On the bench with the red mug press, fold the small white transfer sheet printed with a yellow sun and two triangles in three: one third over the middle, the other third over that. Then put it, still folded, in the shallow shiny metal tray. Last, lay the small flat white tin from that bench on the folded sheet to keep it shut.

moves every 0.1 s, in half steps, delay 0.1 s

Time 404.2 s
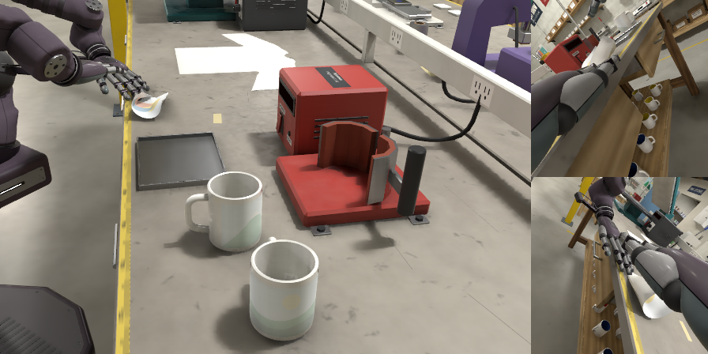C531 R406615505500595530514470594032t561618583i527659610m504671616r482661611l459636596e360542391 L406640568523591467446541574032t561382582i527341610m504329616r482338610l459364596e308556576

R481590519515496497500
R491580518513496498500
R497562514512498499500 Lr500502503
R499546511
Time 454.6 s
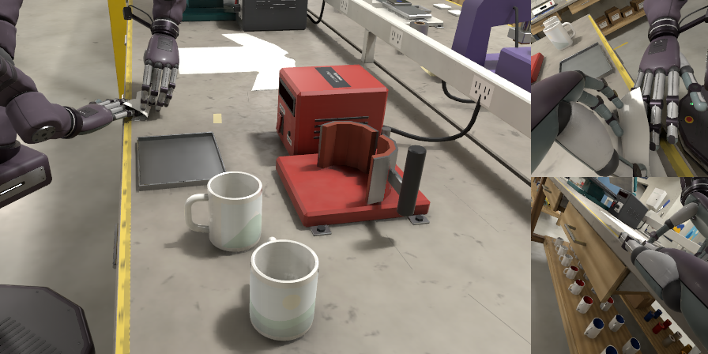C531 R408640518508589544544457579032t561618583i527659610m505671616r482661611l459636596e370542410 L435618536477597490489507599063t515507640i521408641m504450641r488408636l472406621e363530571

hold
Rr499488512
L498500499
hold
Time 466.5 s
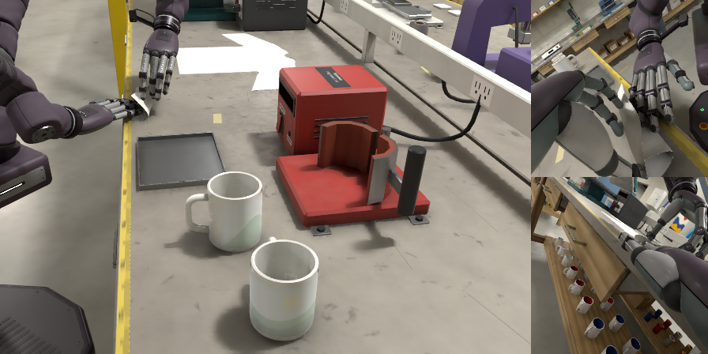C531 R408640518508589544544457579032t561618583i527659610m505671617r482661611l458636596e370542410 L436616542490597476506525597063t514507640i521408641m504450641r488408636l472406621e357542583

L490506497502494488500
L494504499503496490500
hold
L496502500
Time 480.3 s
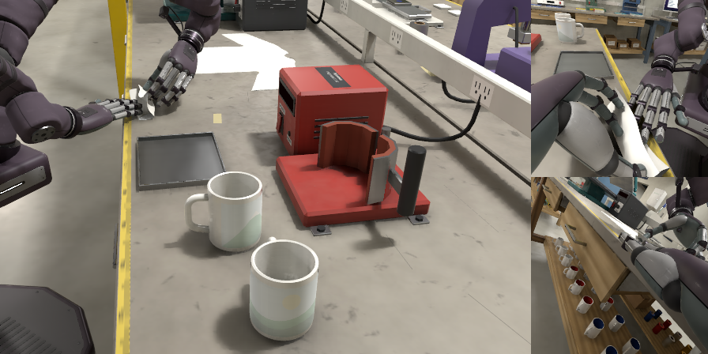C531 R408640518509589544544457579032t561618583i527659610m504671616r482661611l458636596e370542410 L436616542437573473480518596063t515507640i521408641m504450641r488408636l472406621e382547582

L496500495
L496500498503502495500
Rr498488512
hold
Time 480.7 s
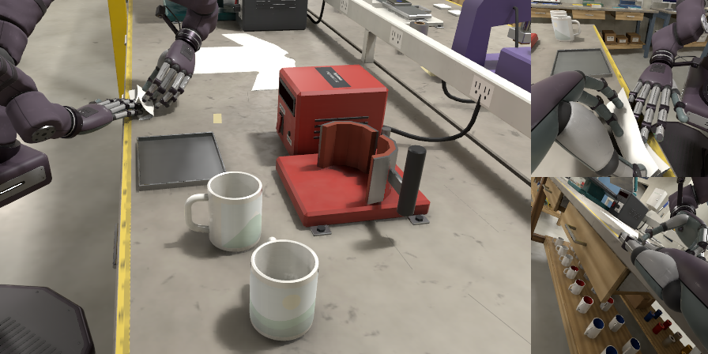C531 R408640518508589544544457579032t561618583i527659610m504671616r482661611l458636596e370542410 L435617542440576476482516597063t515507640i521408641m504451641r488408636l472406621e381545581

Rl501498502
Rr498488512
hold
Rm501500500
R493510496r497489512 L496498498
R492506494 L496498498501498498500
R489502490 L494498499502498496500
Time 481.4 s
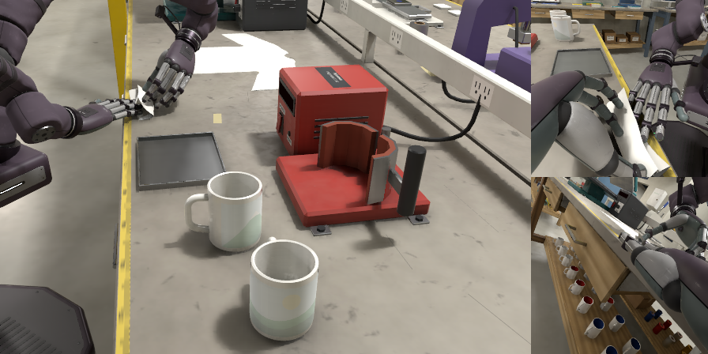C531 R408640518508589544544457579032t561618583i527659610m505671616r482661611l459636596e370542410 L435617542440577477482516597063t515507640i521408641m504451641r488408636l472406621e380544580

R487500486m499500500r498488512l500498503 L494500499504498493500
R484502478 L492500498505498491500e490480485
R483504473 L492500498506500489500
R483504468r499489510l501499501 L495500497506500489500
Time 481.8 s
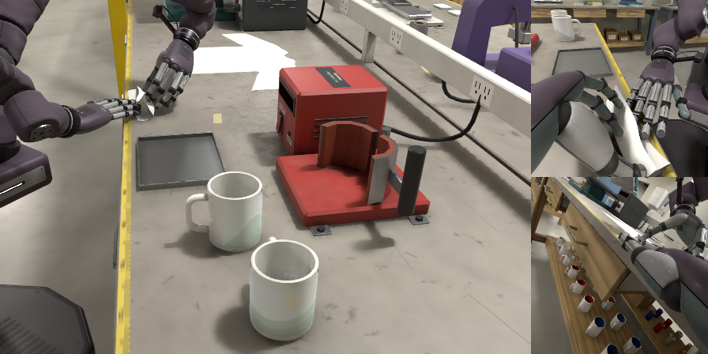C531 R406640516507590543544458579032t561618583i527659610m504671616r481661612l458635598e368541408 L435617542443579477481515597063t515507640i521408641m504450641r488408636l472406621e378542579

R481506467l501500500 L495500497506500489500
R481506467r499490509 L493500496506498489500
R482506466l500501499 L493500496506498489500
R480506465r500491509l500501499 L492502498506498489500
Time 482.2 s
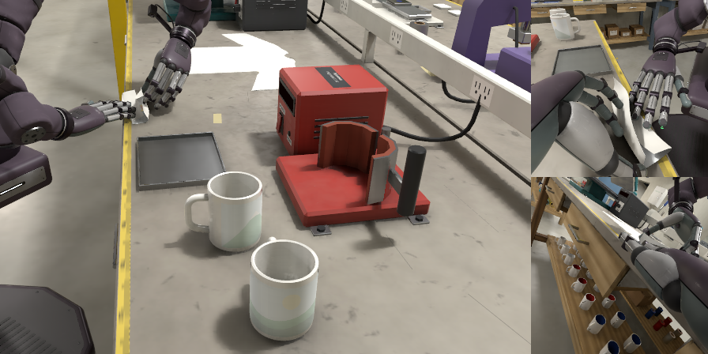C531 R405639512507590543545458579032t561618583i527659610m504671616r481660612l459635598e366541405 L434617542447582479482513597063t515507640i521408641m504450641r488408636l472406621e377539577

R498498499500500500500 L498498499500500500500
Rr500491508l500501499
Rr500492508
Rr500495505
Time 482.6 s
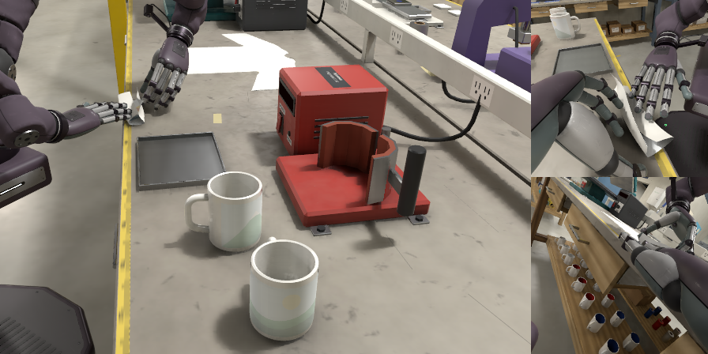C531 R404639511508589544544457579032t561618583i527659610m504671616r481657615l459636596e366541403 L434618542448583480482512598063t515507640i521408641m504450641r488408636l472406621e376538577

Rr500496504
Rr500497503
R497504501r500498502
R497506501r500499502 L497498501501500498500
R497508501r501499501 L499496502501498498500
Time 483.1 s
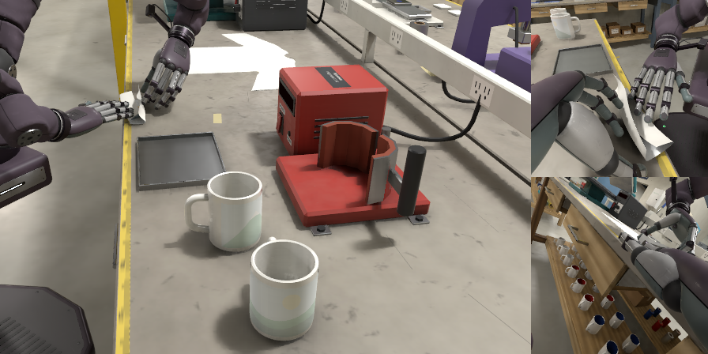C531 R404639511508589544544457579032t561618583i527659610m504671616r481659614l459637596e366541403 L434617542448583480482513597063t515507640i521408641m504450641r488408636l472406621e376539577

R497508501r501499501 L504496505
R500508500 L509494505500496500500
R505508503 L518496505499496502500
R512506504 L522496505497496505500
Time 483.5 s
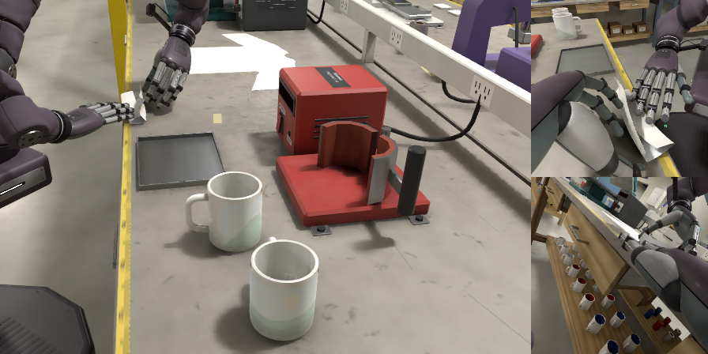C531 R404640511508590544544457579032t561618583i527659610m504671616r482661611l459637596e367541404 L435617542449583479480512597063t515507640i521408641m504450641r488408636l472406621e376538577

R515506506r500497503 L527498505496496507500
R517504507l499499500 L527498505498496508500
R517502507r499497504 L527498505498496508500
R517502507 L527498505496494507500
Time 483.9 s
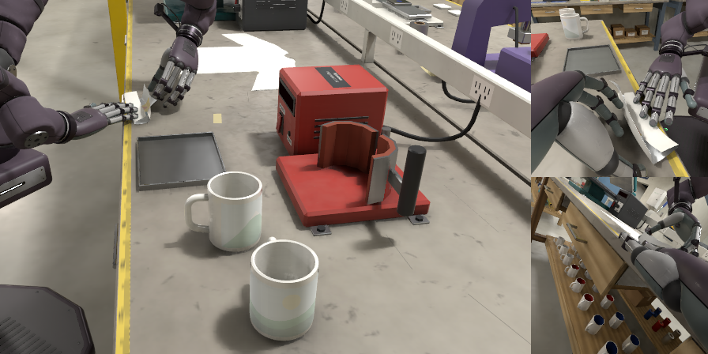C531 R407640513508589544544457579032t561618583i527659610m504671616r483662610l459636596e368543404 L440617543446581477477513597063t515507640i521408641m504450641r488408636l472406621e380543579

R519500508 L526498502495494506500
R517502507r499496504 L524498501495494506500
R515502506l500500501 L523498499495494506500
R514502503r498496504 L520498497
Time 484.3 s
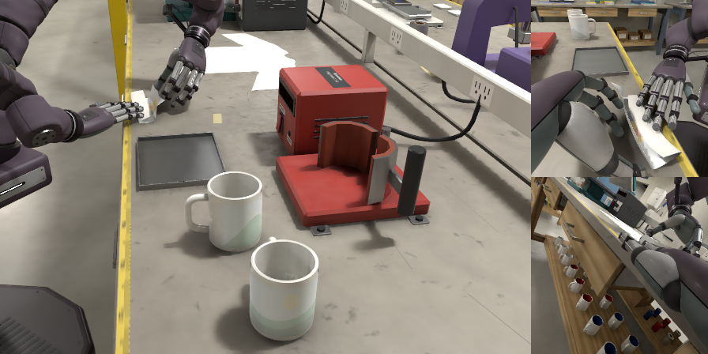C531 R410640514508590544544457579032t561618583i527659610m504671616r482662611l458636596e369544405 L443617544444578473474515596063t515507640i521408641m504450641r488408636l472406621e383546580

R510502503 L515498497496496503500
L511496497
R502502501 L505496498497498501500
hold
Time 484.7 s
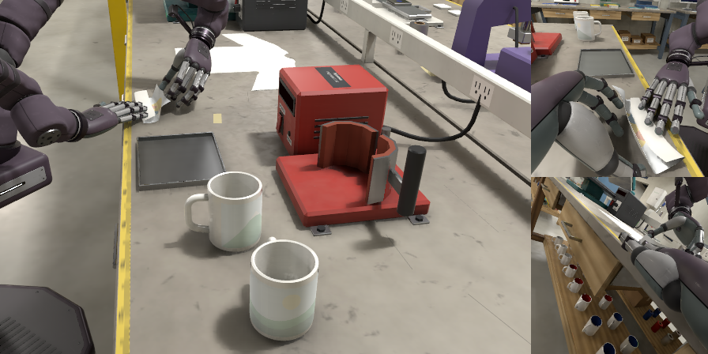C531 R412640514508590544544457579032t561618583i527659610m504671616r482662611l458637596e370544405 L446616543443577471472516595063t515507640i521408641m504450641r488408636l472406621e385549581

R500502500r499495505
hold
Rl501499500
hold
hold
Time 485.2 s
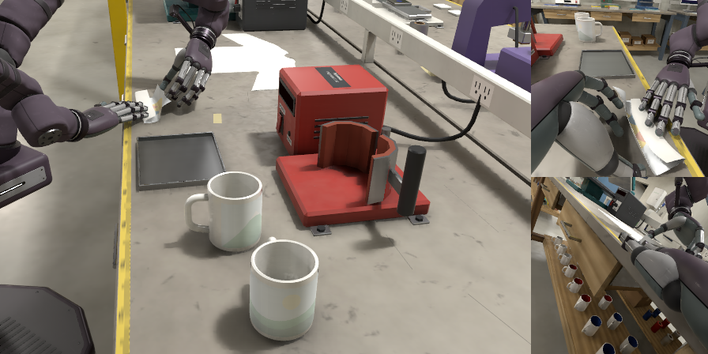C531 R412640514508589544544457579032t561618583i527659610m504671616r482661611l459636596e370545405 L446616543443576470472516595063t515507640i521408641m504450641r488408636l472406621e385549582

hold
hold
R496504498r498496505l499500500 L498498499
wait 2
R498504499 L499498497499500502500
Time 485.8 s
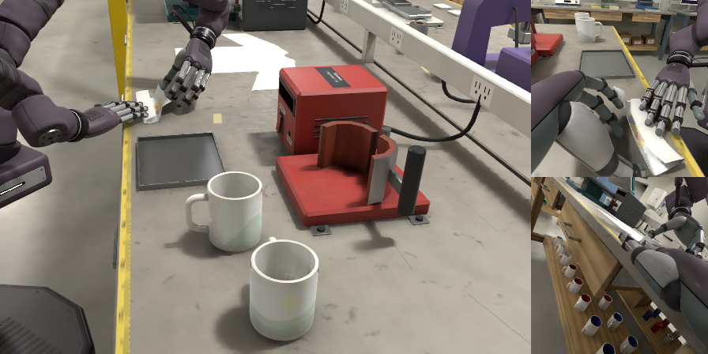C531 R412640514508589544544457579032t561618583i527659610m504671616r481662611l459636596e370545405 L446616543443576470472516595063t515507640i521408641m504450641r488408636l472406621e385549582

Rr499495505l500500501 L499498493497500501500
L498496490493498501500
L498494487490498502500
Rr500495506 L494494486487500502500
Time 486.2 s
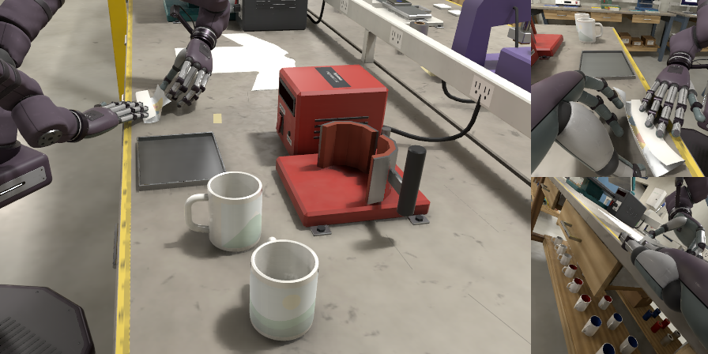C531 R412641514508589544544457579032t561618583i527659610m504671616r481662610l458637596e370545405 L447616542443575468471518594063t515507640i521408641m504450641r488408636l472406621e386550582

L490494485487504502500
L485494485490506502500
R496504498r500494506 L481492485493508501500
L477494488496508503500
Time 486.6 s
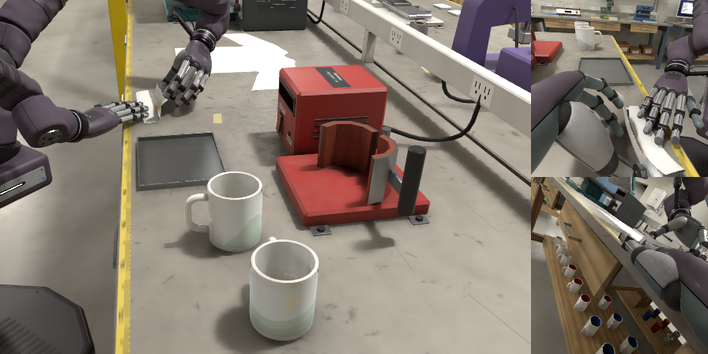C531 R412641514508589544544457579032t561618583i527659610m504671616r481662611l459637596e370545405 L445615540441573465473523593063t515507640i521408641m504450641r488408636l472406621e386552583

Rl500499501 L474496489500508504500
L473500491504506509500e503488490
L475504491507506508500
Rr500494506 L477506492509506505500
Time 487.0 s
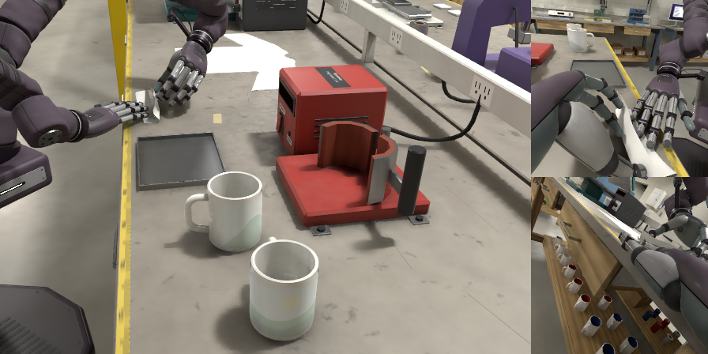C531 R412641514508589544544457579032t561618583i527659610m504671616r482662610l459637596e370545405 L442615538438571467476523594063t515507640i521408641m504450641r488408636l472406621e385550582

L477506492510508498500
L480506492510508494500
L483504493510506489500
Rr500494507l501498502 L489502494507504490500
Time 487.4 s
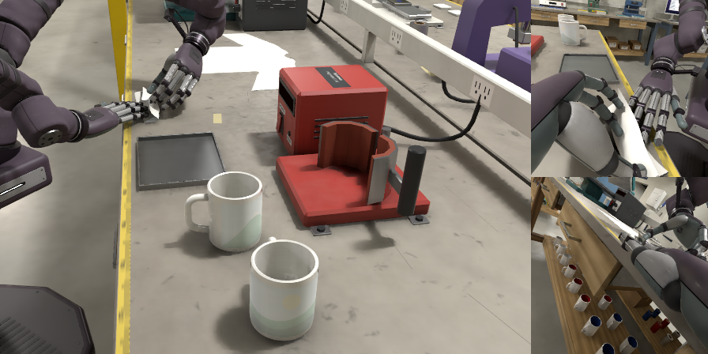C531 R412641514508589544544457579032t561618583i527659610m504671616r482661610l458637596e370545405 L439616538437573473479518596063t515507640i521408641m504450641r488408636l472406621e385547581

Rr499494507 L493500496506502492500
hold
hold
L496500498501500498500
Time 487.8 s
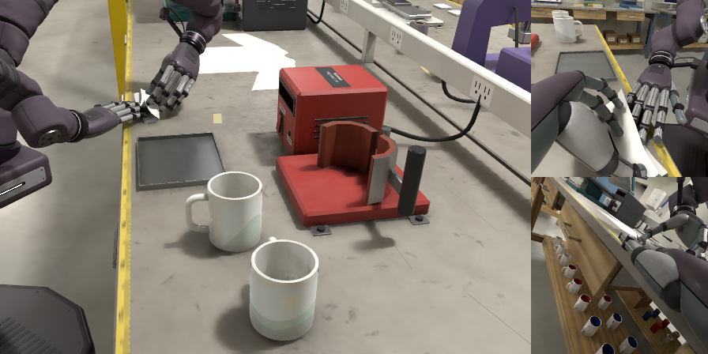C531 R412640514509589544544457579032t561618583i527659610m504671616r482661611l459636596e370545405 L438617537439576476481515597063t515507640i521408641m504451640r488408636l472406621e383545579

Rl500499501
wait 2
R498502499
R498496499
R498492499
R498490499
